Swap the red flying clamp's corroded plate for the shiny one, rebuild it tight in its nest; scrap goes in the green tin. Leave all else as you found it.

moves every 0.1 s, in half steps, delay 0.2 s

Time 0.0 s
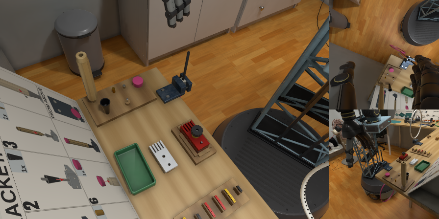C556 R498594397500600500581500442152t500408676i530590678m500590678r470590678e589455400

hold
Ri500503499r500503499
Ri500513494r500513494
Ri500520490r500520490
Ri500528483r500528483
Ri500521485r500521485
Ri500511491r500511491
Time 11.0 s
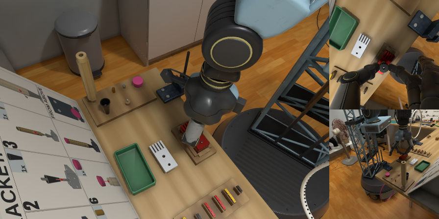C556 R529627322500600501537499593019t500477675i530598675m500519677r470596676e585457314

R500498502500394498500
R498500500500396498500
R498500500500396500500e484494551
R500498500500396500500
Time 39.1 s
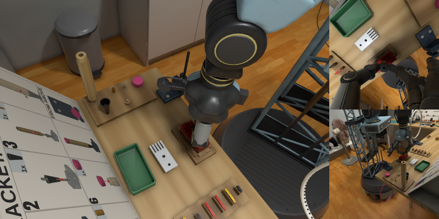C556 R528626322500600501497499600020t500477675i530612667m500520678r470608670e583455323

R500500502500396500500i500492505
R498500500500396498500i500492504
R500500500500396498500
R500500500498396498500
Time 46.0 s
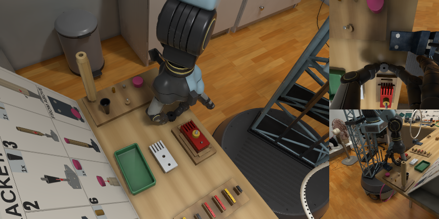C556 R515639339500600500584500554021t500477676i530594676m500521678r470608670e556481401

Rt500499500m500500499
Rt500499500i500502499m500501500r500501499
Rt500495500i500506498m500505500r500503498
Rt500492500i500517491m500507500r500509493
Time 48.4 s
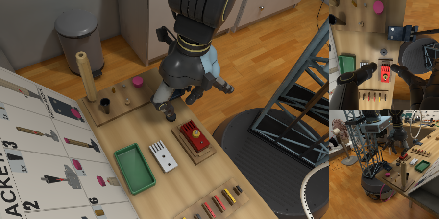C556 R518620335500600500584500554036t500469676i530625657m500528678r470623659e567469401

Rt500460506i500479515m500537505r500483512
Rt500447500i500472517m500553500r500475515
Rt500454495i500475514m500540497
Rt500470493m500525495r500491504
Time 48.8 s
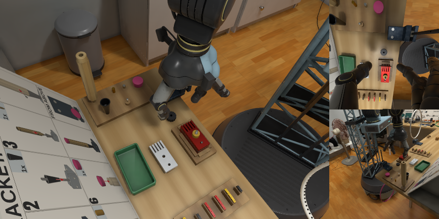C556 R518620335500600500584500554104t500436683i530606670m500564684r470604673e567469401

Rt500486495m500512496r500494502
Rm500506498
Rt500498499
R502500498t500502500i500496501m500497500r500495501
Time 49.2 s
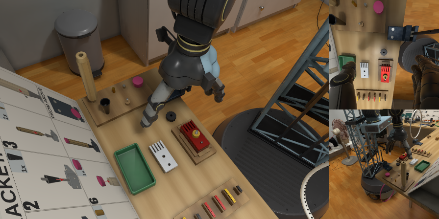C556 R518620335500600500584500554152t500409676i530591678m500589678r470592678e567469401

R504500496t500506500i500492500m500493500r500492500
R508500490t500509500i500490500m500490500r500490500
R513500485502500498500t500510499i500490499m500490499r500490499
R519500479t500509500i500490500m500490500r500490500
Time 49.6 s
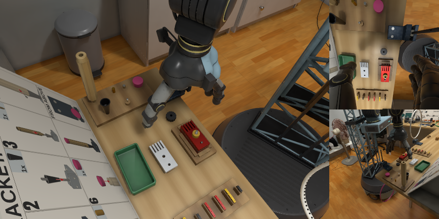C556 R519620334500600500584500554148t500413676i530585679m500584679r470585679e567469400

R523500473502500498500t500508500i500490500m500490500r500490500
R527500469502500498500t500507500i500489500m500489500r500490500
R529500467502500496500t500507500i500489500m500489500r500489500
R527504467t500507499i500489500m500489500r500489500
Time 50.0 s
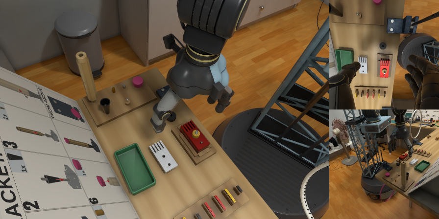C556 R524620328501600502584498554122t500424676i530570678m500569678r470570678e566468395

R523510473502500498500t500507499i500489500m500489500r500489500
R517518481502500498500t500508500i500488500m500488500r500488500
R508522492t500509500i500488500m500488500r500488500
R502524498t500510500i500488500m500488500r500488500
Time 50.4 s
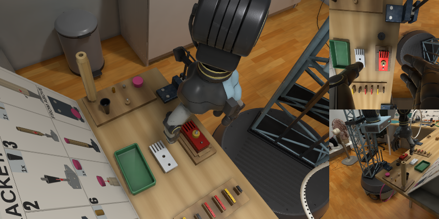C556 R529622322503600503584496554100t500432676i530556678m500556678r470557678e563468390

R500520500t500510500i500489500m500489500r500489500
R500514500t500510500i500489500m500489500r500489500
R500510500t500510500i500489500m500489500r500489500
R500506500t500510500i500490500m500495500r500490500
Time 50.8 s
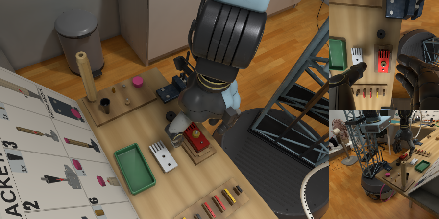C556 R529626322503600503584496554079t500441676i530544678m500544678r470544678e561470389

Rt500511500i500495500m500495500r500495500
Rt500512500i500496500m500496500r500496500
Rt500512500i500498500
Rt500501500m500499500
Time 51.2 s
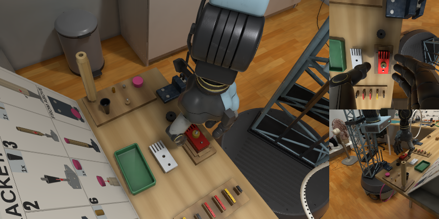C556 R529627322503600503584496554059t500453676i530534678m500536678r470535678e560471388

Rt500503499i500497499m500497499r500497499
Rt500503500i500499500m500499500r500499500
Rt500505500i500501500
Rt500505500i500501500r500501500
Rt500502500i500499500m500499500r500499500
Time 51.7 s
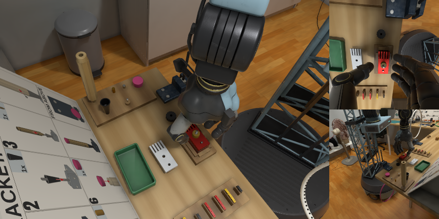C556 R529627322503600503584496554048t500461676i530532678m500532678r470532678e560471388

Rt500505498i500497499m500497499r500497499
R500506500t500501500i500501500m500499500r500499500
R502518498t500503500i500499500m500499500r500499500
R502524498t500500501i500501501m500501501r500501501
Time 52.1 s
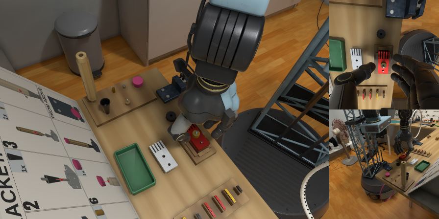C556 R529628322503600503584496554042t500466675i530531677m500531678r470530678e559471388

R502524498m500501500r500501500e482518501
R500516500e486514505
Re496506500
hold
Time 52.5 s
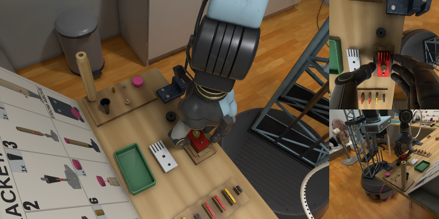C556 R529632322504600503584496554042t500466676i530532678m500531678r470531678e556474388

R502500500t500501500
hold
Rt500504500i500496500m500497500r500497500
Rt500505500i500495500m500493500r500493500
Rt500505500i500495500m500490500r500490500
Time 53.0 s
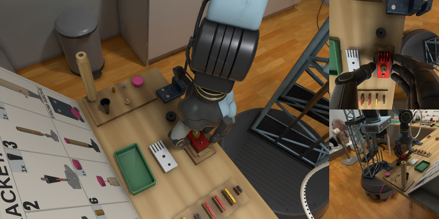C556 R529633322503600503584496554042t500466676i530532678m500532678r470531678e556475388

Rt500505500i500495500m500495500r500495500
Rt500501500i500495500m500496500r500496500
Rt500502500i500499500m500499500r500499500
Rt500506498i500499499m500497499r500497499
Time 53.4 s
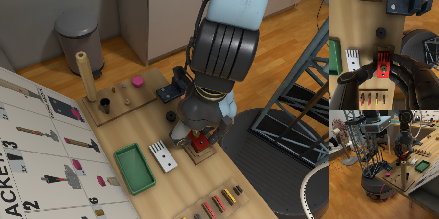C556 R529633322503600503584496554031t500470676i530526678m500525678r470524678e556475388

Rt500510497i500497499m500495499r500496499
Rt500511496i500496498m500495498r500495498
Ri500495498m500494498r500494498
R500498500t500510497
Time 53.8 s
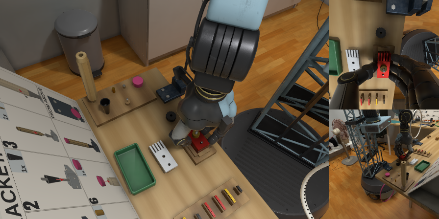C556 R529633322503600503584496554030t500471676i530525678m500524678r470524678e556475388

R500494500i500495499
R500486500
R500476500
R500468500
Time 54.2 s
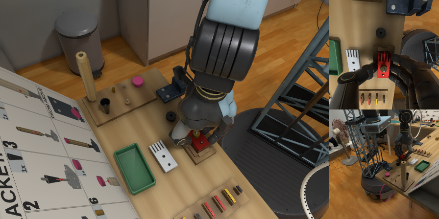C556 R529632322503600503584496554029t500472676i530525678m500524678r470524678e556474388

R500462500
R500466500
R500476500
R500486498
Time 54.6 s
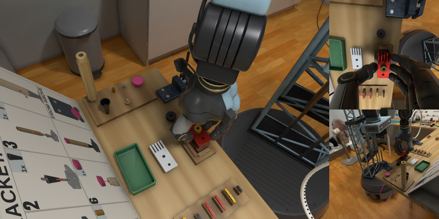C556 R529625322503600503584496554029t500472676i530525678m500524678r470524678e562470389

R500494500
hold
hold
hold
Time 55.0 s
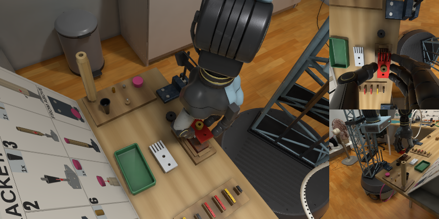C556 R529622322503600503584496554029t500472676i530525678m500524678r470524678e563469390

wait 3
R490500492
R477500485
R461500476
R449502468
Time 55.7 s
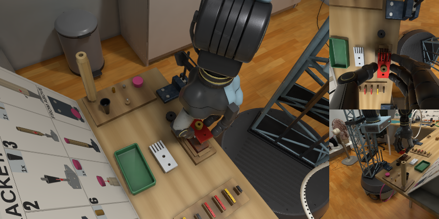C556 R528622321503600503584496554029t500472676i530525678m500524678r470524678e562469390

R442510462498498498500
R447520464
R455528472
R467530477
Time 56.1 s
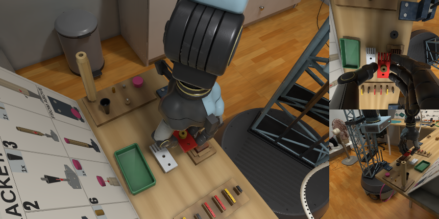C556 R517624314505600502584495554029t500472676i530525678m500524678r470524678e553478386

R479526487
R492520492e484518497
R498510498
hold
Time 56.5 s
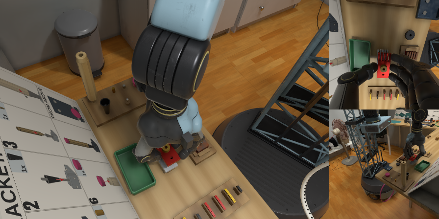C556 R510630310505600502584495555029t500472676i530525678m500524678r470524678e548483384

hold
hold
hold
hold
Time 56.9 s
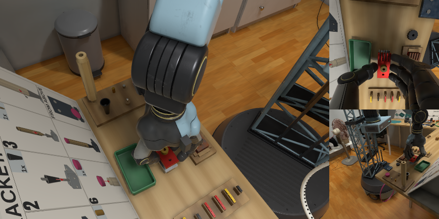C556 R510631310504600502584495555029t500472676i530525678m500524678r470524678e546484384

hold
R500506500
R500514502500498500500
R500518500
R500518500502498500500
R500512500
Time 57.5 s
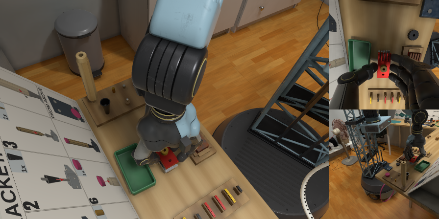C556 R510633310504600502583495555029t500472676i530525678m500524678r470524678e545486383

R502508500500498500500
hold
hold
hold
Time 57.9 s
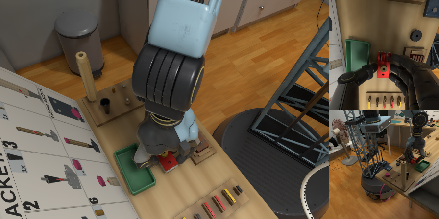C556 R510636310505600503582495556029t500472676i530525678m500524678r470524678e544487383

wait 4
Rt500505499i500498499m500497499r500497499
Rt500499500i500499500m500499500r500499500
Ri500501500m500501500r500501500
Ri500501500
Rt500500499i500502500m500502500r500502500
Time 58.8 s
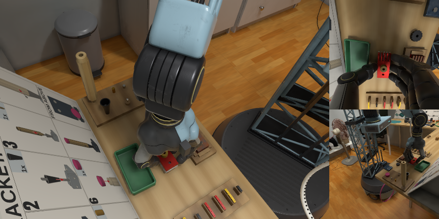C556 R510636310504600503583495556031t500470676i530525678m500525678r470524678e544487383

Rt500499500
Rt500495500i500505500m500505500r500505500
Rt500491500i500508500m500509500r500509500
Ri500509500m500510500r500510500
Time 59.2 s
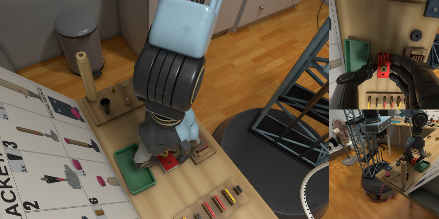C556 R510636310504600503583495556034t500469676i530527678m500527678r470526678e544487383

hold
hold
hold
hold
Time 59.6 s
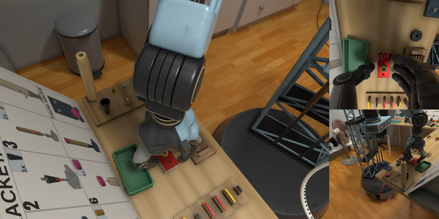C556 R510636310504600503583495556052t500462676i530536678m500537678r470536678e544487383

hold
R500494498t500499501
R500484498
R502468502
R508450506
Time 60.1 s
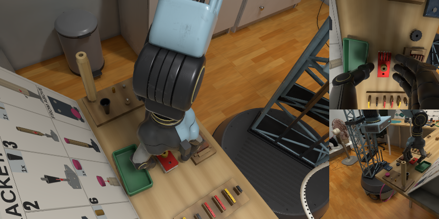C556 R510635310504600503582495556053t500461676i530537678m500537678r470537678e544486383

R520444511498502502500t500501500
R533454519496504506500
R533468521496504506500
R527480517498502504500
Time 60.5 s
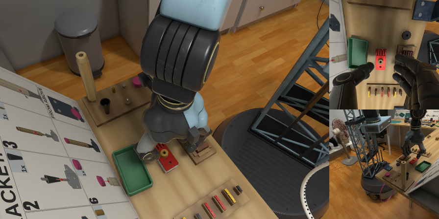C556 R514624312502600501583498555053t500460676i530537678m500537678r470537678e554476386

R514490509
R506496504
hold
hold
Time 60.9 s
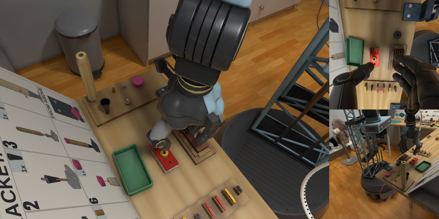C556 R518621315500600500584500554053t500461676i530537678m500537678r470537678e559472387

Ri500501500r500501500
Rt500492502i500512502m500508502r500512502
Rt500475505i500537502m500525504r500537502
Rt500458502i500564493m500540502r500560495
Rt500455497i500573477m500539498r500569481
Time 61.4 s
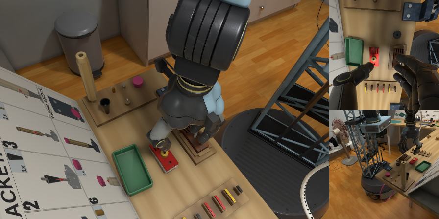C556 R518621315500600500584500554061t500457678i530544680m500542680r470544680e559472387

Rt500470496i500550478m500530496r500544483
Ri500520487r500527482
Rt500491497i500508493m500507498
Rt500495498i500504496r500509493
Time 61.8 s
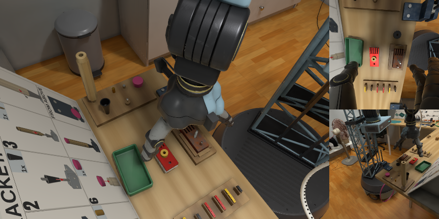C556 R518621315500600501584500554150t500413678i530620661m500587679r470614666e559472387

Rt500499499m500499500
R502500502t500504500i500505495m500495500
R506500504t500508500m500492500
R510498508t500510500m500490500
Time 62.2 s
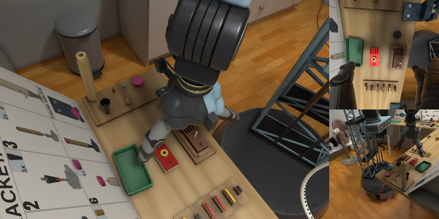C556 R518621315500600500584500554152t500409676i530620661m500589678r470625657e559472387

R514500509t500510499m500490499
R521500513t500509499m500490499e510494512
R525500515t500507499m500490499
R527500519t500506500m500490500
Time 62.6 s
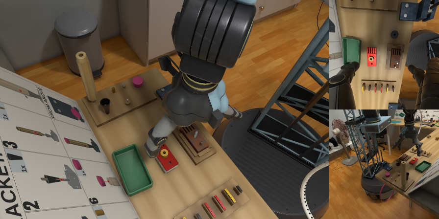C556 R521621317500600500584500554129t500422676i530619662m500574678r470625657e561470388

R531502519t500506500m500490500
R529506519t500507500m500489500
R523512515500502500500t500508500m500489500
R514520509t500508499m500488500
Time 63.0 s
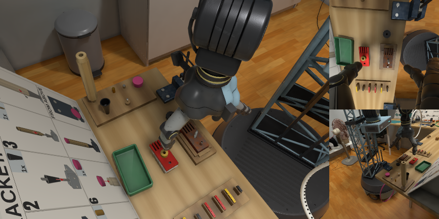C556 R527621320500600500584500554112t500428676i530619662m500564678r470625657e564468389

R506526504t500509500m500488501
R500524500t500509500m500488496
R500520500t500509500m500488490
R502516500t500509500m500489485
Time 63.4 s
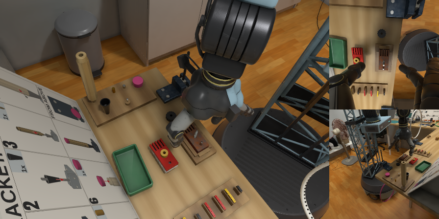C556 R529626322500600500584500554086t500438676i530619662m500547677r470625657e562469388

R500514500t500509500m500490486
R500510500t500509498m500491492
R500504500t500510493m500497497
Rt500511488m500497499
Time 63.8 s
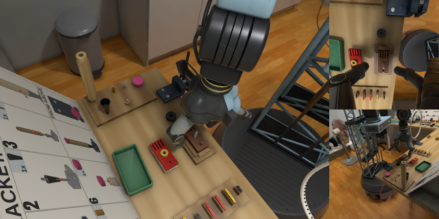C556 R529629322500600500584500554063t500447676i530619662m500534662r470625657e560470388

R500500500t500511484m500498499
Rt500510488
Rt500508495
Rt500498505i500504496m500496499r500499501
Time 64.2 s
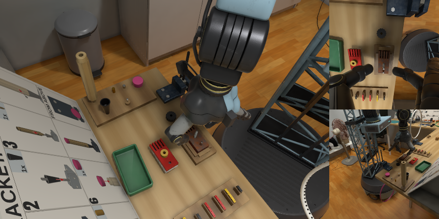C556 R529630322500600500584500554045t500462662i530619662m500530660r470625657e560471387

Rt500495505i500505495m500499501r500499500
Rt500499498i500506495r500499500
Rt500504496m500501501r500501499
Rt500505496
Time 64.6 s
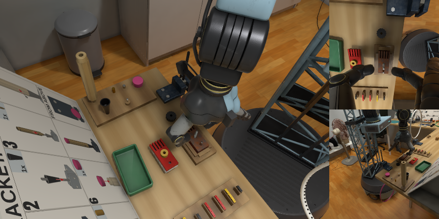C556 R529630322500600500584500554043t500462662i530619662m500528660r470623658e560471387

hold
R500502500t500503499
R500508500
R500518500t500502500
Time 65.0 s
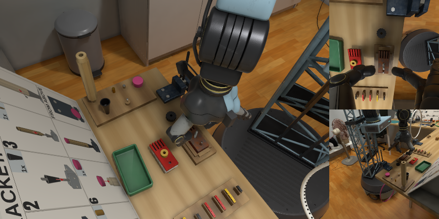C556 R529630322500600500584500554038t500467658i530625657m500529661r470625656e560471387

R500526500
R498528500
R500522500
R500516500
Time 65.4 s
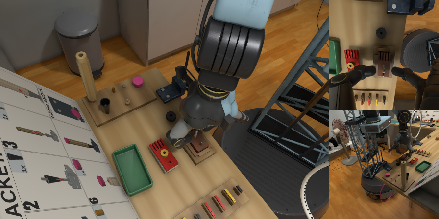C556 R529635322500600500584500554037t500469658i530625657m500529661r470625657e556474386

hold
R500502500
hold
hold
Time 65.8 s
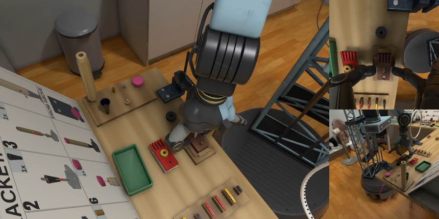C556 R529637322500600500584500554036t500469658i530625657m500529661r470625657e555475385

Rt500501500m500498500
Rt500505500m500494500
Rt500508500m500491500
Rt500511500m500494500
Rt500502499m500499499
Rt500499498i500499501m500495497r500498502
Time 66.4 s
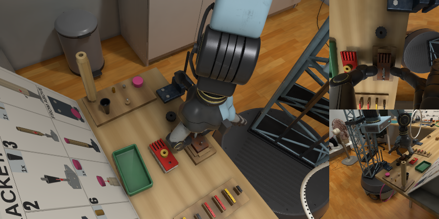C556 R529637322500600500584500554027t500473658i530625657m500523661r470625657e555475385

Ri500496503m500493496r500494505
Rt500501498i500494505r500493506
Rt500503499i500494505m500495499r500493506
Rt500504499i500492506m500495499r500492506
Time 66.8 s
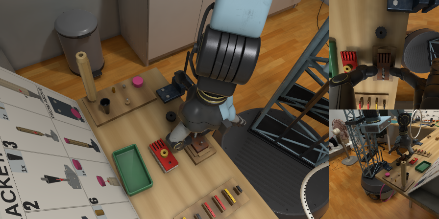C556 R529637322500600500584500554026t500472658i530621660m500522659r470620661e555475385

R500498500t500505498i500492506m500494498r500492506
R500496500t500506498i500492506m500493498
R500496500i500492505m500491497r500493505
R500496500t500506497i500492505r500493504
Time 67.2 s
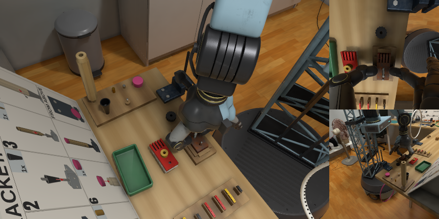C556 R529637322500600500584500554026t500473658i530612667m500522660r470612667e555474385

R500494500i500493504m500490496r500494504e500502510
R500492500t500506497i500493504r500495503e502500512
R500490500i500494503r500495503e506496506
R502484500i500495503r500497501e510490506
